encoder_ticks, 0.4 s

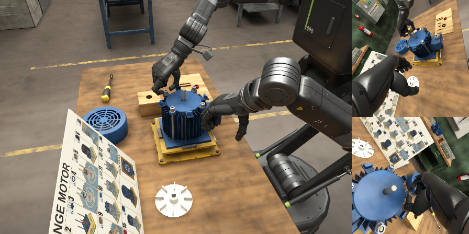R joints 93 13 -99 74 62 -59 46, 608 11 191, 5 -11 -99, 92 39 0, 10, tips 18 29 106, 18 65 108, 6 43 73, -10 41 64, -21 39 59. L joints 50 49 -24 95 82 -89 -28, 497 288 243, 0 0 -100, -57 82 0, 59, tips 15 -10 125, 21 -84 126, 4 -84 125, -13 -85 122, -28 -87 109. Torso joints 305. Base. Camera 720 756 702, -15 -76 -64, -98 20 -1
3103,2191,926,2887,2749,1380,2577,10,18,29,106,18,65,108,6,43,73,-10,41,64,-21,39,59,2618,2604,1779,3124,2975,1039,1731,59,15,-10,125,21,-84,126,4,-84,125,-13,-85,122,-28,-87,109,305,0,0,2048

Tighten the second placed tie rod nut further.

3099,2217,932,2880,2828,1454,2391,11,18,29,106,18,65,108,6,44,74,-10,41,65,-21,39,59,2618,2604,1779,3124,2975,1039,1731,60,15,-9,125,21,-84,126,4,-84,125,-13,-85,122,-28,-87,109,305,0,0,2048
